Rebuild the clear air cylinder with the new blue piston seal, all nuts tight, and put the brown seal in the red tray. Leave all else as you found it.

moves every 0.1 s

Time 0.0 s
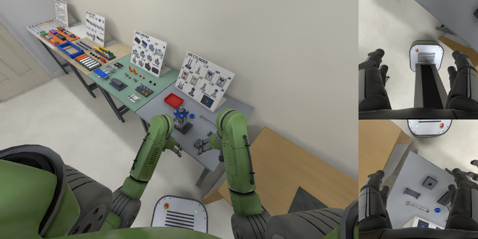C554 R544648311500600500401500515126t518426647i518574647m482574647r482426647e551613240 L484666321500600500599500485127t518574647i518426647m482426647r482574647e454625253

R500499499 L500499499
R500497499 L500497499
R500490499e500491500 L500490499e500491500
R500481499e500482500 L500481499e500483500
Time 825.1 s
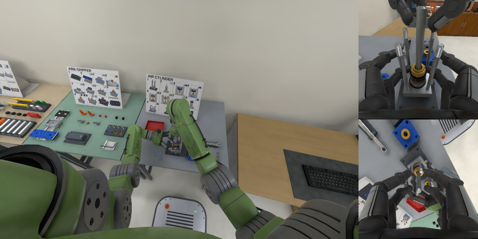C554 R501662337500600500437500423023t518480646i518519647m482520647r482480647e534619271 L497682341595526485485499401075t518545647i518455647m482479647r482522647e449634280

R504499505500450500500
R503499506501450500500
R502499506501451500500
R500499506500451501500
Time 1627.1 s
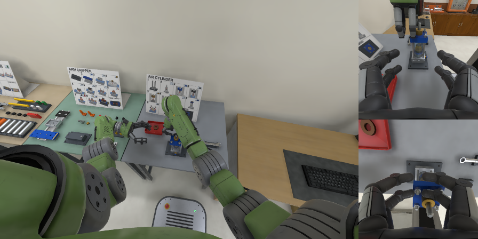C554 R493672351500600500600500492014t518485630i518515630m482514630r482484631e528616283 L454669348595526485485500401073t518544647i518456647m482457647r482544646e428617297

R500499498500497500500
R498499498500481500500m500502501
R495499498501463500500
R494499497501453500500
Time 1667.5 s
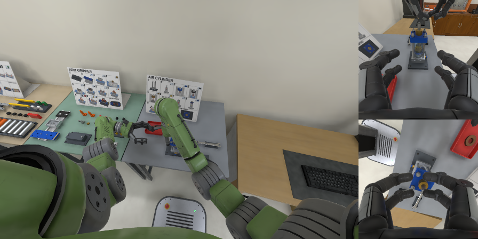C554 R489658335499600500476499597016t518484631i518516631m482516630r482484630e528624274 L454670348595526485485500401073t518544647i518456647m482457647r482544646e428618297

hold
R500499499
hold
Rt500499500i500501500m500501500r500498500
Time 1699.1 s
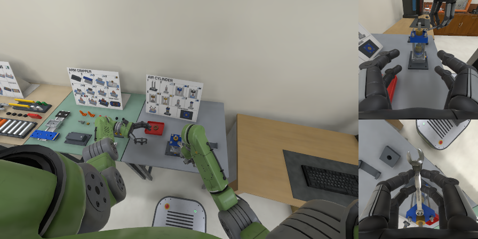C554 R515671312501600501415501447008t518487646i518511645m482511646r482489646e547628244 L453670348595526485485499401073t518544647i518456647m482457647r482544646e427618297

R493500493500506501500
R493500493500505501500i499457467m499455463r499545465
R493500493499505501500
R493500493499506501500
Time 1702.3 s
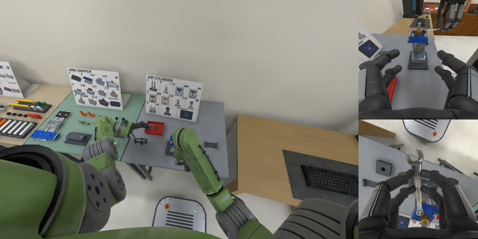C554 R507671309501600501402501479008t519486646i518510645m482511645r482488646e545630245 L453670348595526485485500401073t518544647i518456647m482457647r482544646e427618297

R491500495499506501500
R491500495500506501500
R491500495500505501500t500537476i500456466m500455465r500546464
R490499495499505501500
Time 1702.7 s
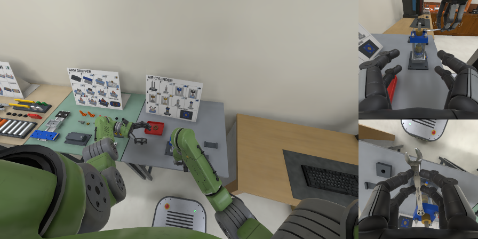C554 R505671309501600501401501486008t518485647i518509645m482511645r482488646e544630245 L453670348595526485485499401073t518544647i518456647m482457647r482544646e426618297

hold
hold
hold
R494500496499498502500
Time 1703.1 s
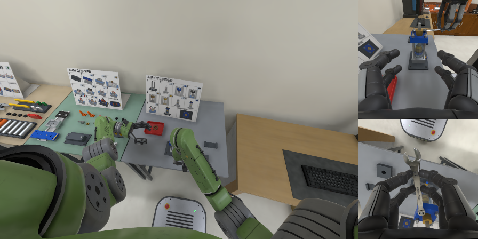C554 R505671308501600501401502488008t518484647i518508645m482510645r482488646e544630246 L453670348595526485485500401073t518544647i518456647m482457647r482544646e426618297

R497500496499495502500
R499500496500494501500
R500500497500494501500
R502500498499493501500
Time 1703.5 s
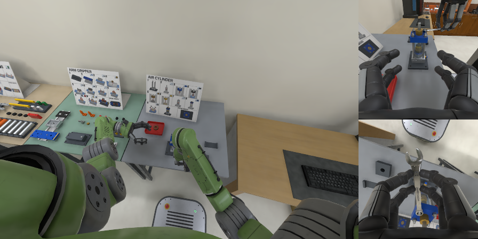C554 R507671308501600501402501480008t518486646i518509645m482509645r482487646e546630245 L453670348595526485485500401073t518544647i518456647m482457647r482544646e427618297

R504500498499493501500
hold
Rt500536477i500455464r500547463
hold
hold
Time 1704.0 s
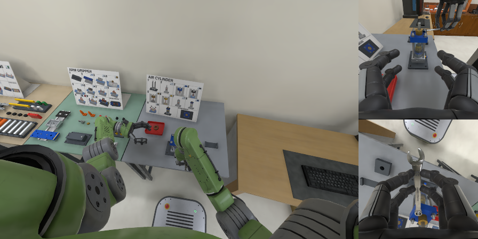C554 R508671309500600500403500474008t519487646i518511646m482510645r482487646e546630245 L453670348595526485485500401073t518544647i518456647m482457647r482544646e427618297

R501499497500499500500
R501498497
R500497497
R500496497
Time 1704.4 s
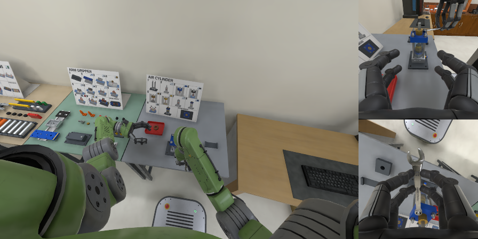C554 R508670309500600500403501474008t519487646i518511646m482510645r482487646e546630245 L453670348595526485485500401073t518544647i518456647m482457647r482544646e428618297

R501495497
R501494497
R500492497
R500491497
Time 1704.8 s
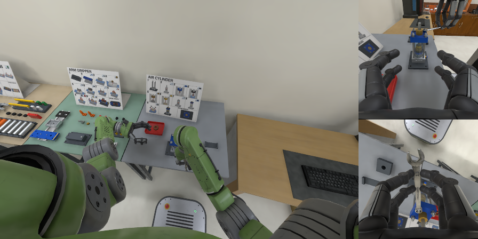C555 R508668309500600500403500474000t519492644i518506644m482503642r482492644e546628245 L453670348595526485485500401073t518544647i518456647m482457647r482544646e428618297

R500492497
R501497498t500528481i500464471m500465472r500541468
hold
Rt500498503i500502504m500504505r500500503
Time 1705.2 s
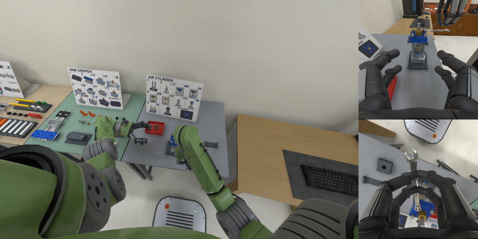C554 R508667309500600500404500474000t519495643i518504643m482502642r482493644e546628246 L453670348595526485485500401073t518544647i518456647m482457647r482544646e428618298

hold
Ri500501503m500502504r500502502
Rt500491501i500511501m500511501r500492500
R501500498501499501500t500486500i500516500m500516500r500486499
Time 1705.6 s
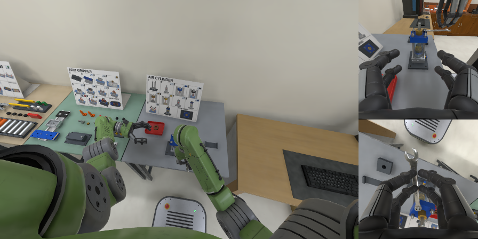C554 R508667309500600500404500473006t519488647i518510647m482510647r482490647e546628245 L453670348595526485485500401073t518544647i518456647m482457647r482544646e428618297

R502501498502499501500t500487500i500516500m500515500r500485499
R503501499503498501500i500510500m500510500r500490500
R504502500504498501500
R504502500505498502500
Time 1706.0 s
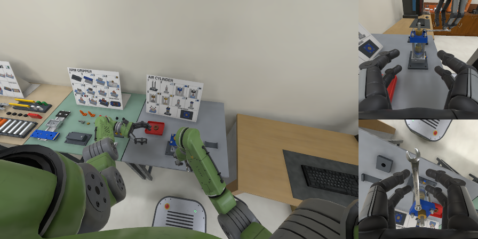C554 R509668309499600505404500471029t519477647i518523647m482522647r482477647e547630244 L453670348595526485485500401073t518544647i518456647m482457647r482544646e428618297

R504503499505498502500
R504503499504498501500
R503504499503498501500
R502505499502499501500
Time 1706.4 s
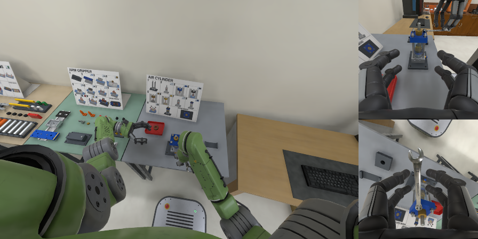C554 R510670309496599510405500468030t519477647i518523647m482523647r482477647e549632240 L453670348595526485485500401073t518544647i518456647m482457647r482544646e428618298

R502506499
R501507499
R500507499
R501506499
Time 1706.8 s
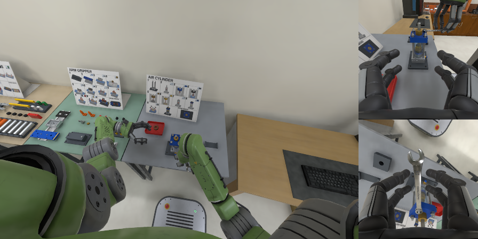C554 R510673309496599510405500468030t519477647i518523647m482523647r482477647e550633239 L453670348595526485485500401073t518544647i518456647m482457647r482544646e428618297

R501505499
R501503499
hold
hold
R501500499
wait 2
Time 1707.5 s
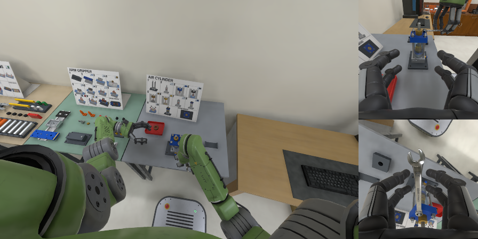C554 R510674310496599510405500468030t519477647i518523647m482523647r482477647e550634239 L453670348595526485485500401073t518544647i518456647m482457647r482544646e428618297

Rt500505500i500495500m500495500r500505500
hold
Rt500505500i500495500m500495500r500505500
Rt500505500i500495500m500495500r500505500
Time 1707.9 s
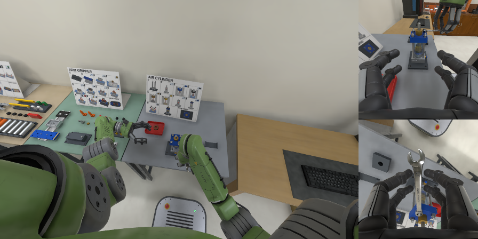C554 R510674310496599510405500468019t519483647i518518647m482518647r482482647e550634239 L453670348595526485485500401073t518544647i518456647m482457647r482544646e428618297

Rt500505500i500495500m500495500r500505500
Rt500505500i500495500m500495500r500505500
Rt500503500i500495500m500495500r500505500
Rt499500500i500499500m500495500r500505500
Rt500503499i500496499m500496499r500503499
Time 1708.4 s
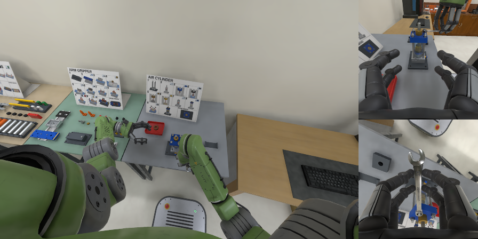C554 R510674310496599510405500468013t519486647i518515647m482514647r482487647e550634239 L453670348595526485485500401073t518544647i518456647m482457647r482544646e428618297

Rt500509496i500488495m500490495r500511495
Rt500514493i500481491m500483491r500518491
Rt500515493i500479490m500480490r500520490
Rm500481491
Rt500507497i500490496m500490496r500510496
Rt500499500i500500501m500500501r500500501
Ri500501500m500501500r500499500
Rt500498500i500502500m500502500r500498500
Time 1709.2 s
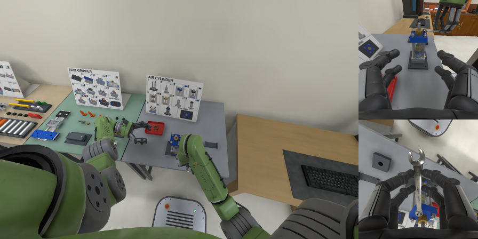C554 R510674310496599510405500468013t518485647i518515647m482514647r482486647e550634239 L453670348595526485485500401073t518544647i518456647m482457647r482544646e428618297

Rt500498500i500502499m500502499r500498499
Rt500498500i500503500m500503500r500497500
Rt500497500i500504500m500504500r500497500
Ri500503500r500496500
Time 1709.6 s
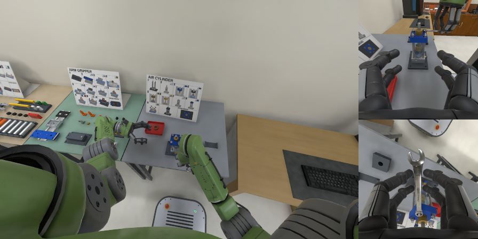C554 R510674310496599510405500468020t518482647i518518647m482517646r482483647e550634239 L453670348595526485485500401073t518544647i518456647m482457647r482544646e428618297

hold
Rt500499500
R501500499501500500500
R501501499502500501500
hold
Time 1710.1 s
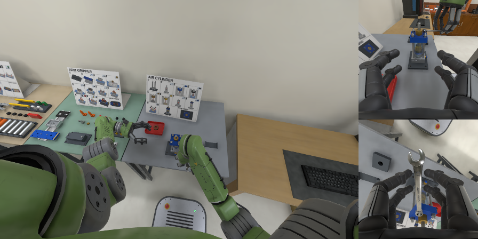C554 R510674310496599511405500468022t518481647i518519647m482519647r482481646e550634239 L453670348595526485485500401073t518544647i518456647m482457647r482544646e428618297

hold
hold
Rt500503500i500497500m500497500r500503500
Rt500505500i500495500m500495500r500505500
Rt500505500i500495500
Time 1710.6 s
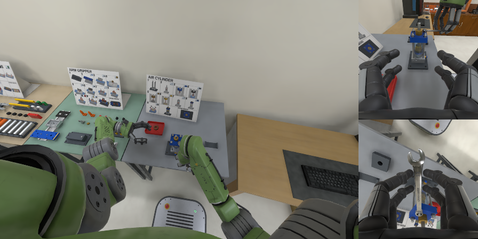C554 R510674310496599512405500468016t518485647i518516647m482516647r482484647e551634238 L453670348595526485485500401073t518544647i518456647m482457647r482544646e428618297

Rt500505500i500495500m500495500r500505500
Rt500503500i500495500m500495500r500505500
Rt500500499i500499500m500499500r500505500
Rt500504498i500495498m500496498r500504498
Rt500509496i500488495m500489495r500511495
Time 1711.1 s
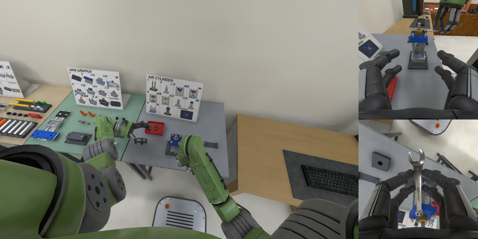C554 R510674310496599512405500468013t518486647i518514647m482514647r482487647e551634238 L453670348595526485485500401073t518544647i518456647m482457647r482544646e427618297

Rt500514494i500481491m500481491r500517491
R500500498t500515494i500479491m500480491r500519491
Ri500480491
Rt500518492i500476488m500476488r500523488
Rt500528484i500462475m500463476r500537476
Rt500535477i500454464m500455465r500545465
Rm500455465
hold
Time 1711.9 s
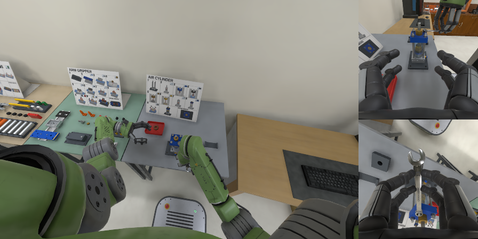C554 R510674309496599512405500468008t518488646i518512646m482511646r482489645e550634238 L453670348595526485485500401073t518544647i518456647m482457647r482544646e427618297

Rm500455465
hold
R501499498
R501498498499500500500
R501497498498500499500
R501495499497500499500
R501495499496500499500
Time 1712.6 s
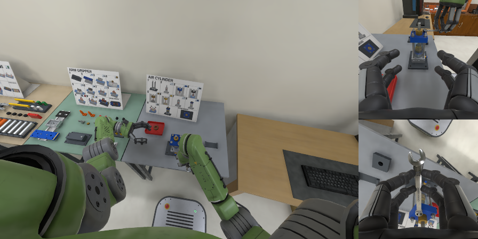C554 R510674309497600509405500468008t518488646i518512646m482511646r482489645e550634240 L453670348595526485485500401073t518544647i518456647m482457647r482544646e428618297

R501495499496500498500
R501495499496500498500
R500494499496500499500
R501495499496500499500
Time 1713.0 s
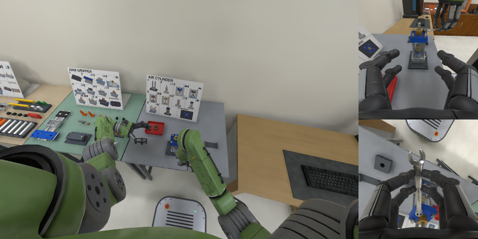C554 R510672309499600503405500468008t518489646i518512646m482511646r482489645e548631243 L453670348595526485485500401073t518544647i518456647m482457647r482544646e428618297

R501496499497500499500
hold
hold
R501499499500500500500
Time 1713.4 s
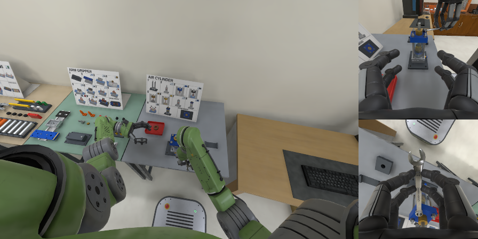C554 R510671309500600500405500468008t518489646i518512646m482511646r482489645e547630245 L453670348595526485485500401073t518544647i518456647m482457647r482544646e428618297

hold
hold
R501499498
R501498498
hold
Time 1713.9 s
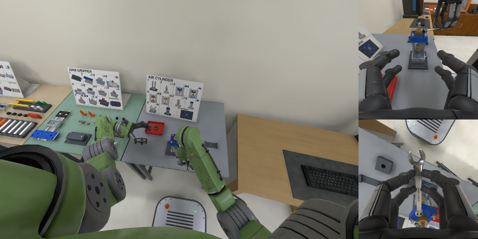C554 R510671309500600500405500468008t518489646i518512646m482511646r482489645e547630245 L453670348595526485485500401073t518544647i518456647m482457647r482544646e428618297

R501497499
hold
hold
hold
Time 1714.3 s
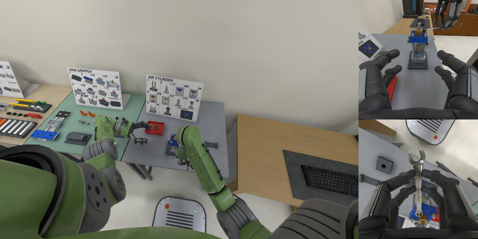C554 R510670310500600500405500468008t518489646i518512646m482511646r482489645e547629245 L453670348595526485485500401073t518544647i518456647m482457647r482544646e428618297

hold
R501499499
R501497499
R501496498
R501495498
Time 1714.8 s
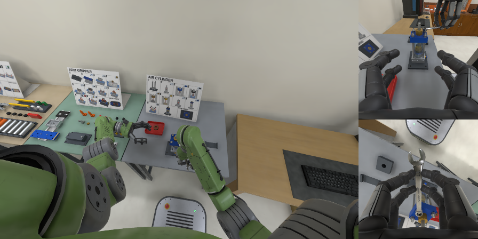C554 R510670310500600500405500468008t518489646i518512646m482511646r482489645e547629245 L453670348595526485485500401073t518544647i518456647m482457647r482544646e428618297

R501494499
R501493499
R501495499
R500497499
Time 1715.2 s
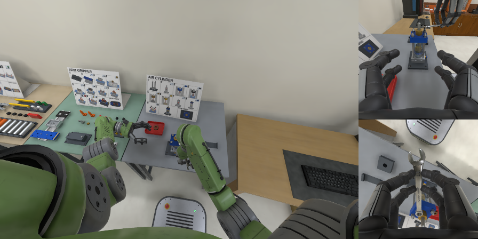C554 R510667310500600500405500468008t518489646i518512646m482511646r482489645e547628245 L453670348595526485485500401073t518544647i518456647m482457647r482544646e428618297

hold
hold
R502498499500499500500
R504496500500497500500
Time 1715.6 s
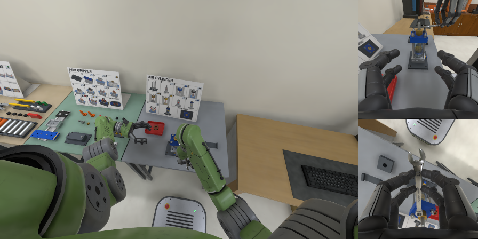C554 R510667310500600500405500468008t518489646i518512646m482511646r482489645e547628245 L453670348595526485485500401073t518544647i518456647m482457647r482544646e428618297

R507495503500494500500
R510495505500491500500
R514496507500487500500
R517496509501484500500
